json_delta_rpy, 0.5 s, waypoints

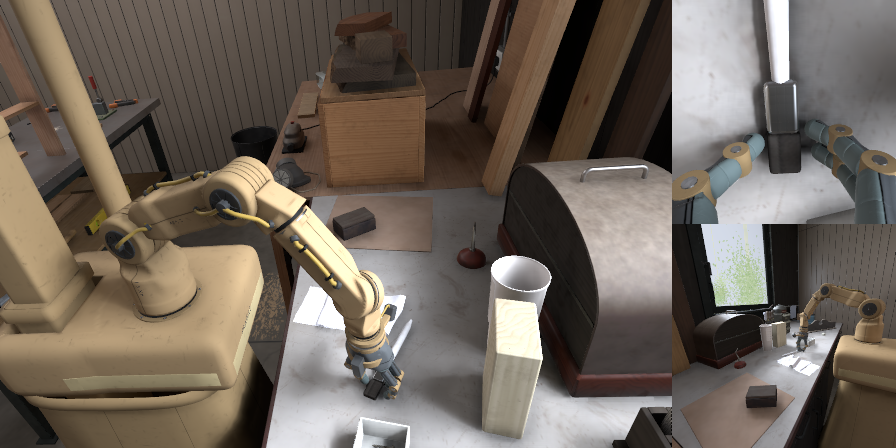R 423 -87 15, 7 10 -99, 89 -46 1, 30, tips 0 -21 122, 10 21 123, -10 26 124. Camera 436 -550 644, -9 84 -54, 99 5 -9

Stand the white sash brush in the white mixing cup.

{"arm": {"position": {"x": -1.5, "y": 0.7, "z": -2.0}, "rotation": {"roll": 0.4, "pitch": 0.8, "yaw": -0.1}, "grip": 0.20, "thumb": {"thumb_x": 0.0, "thumb_y": 3.8, "thumb_z": -0.8}, "index": {"index_x": 0.0, "index_y": -2.3, "index_z": -0.1}, "middle": {"middle_x": 0.0, "middle_y": -7.2, "middle_z": -0.9}}}
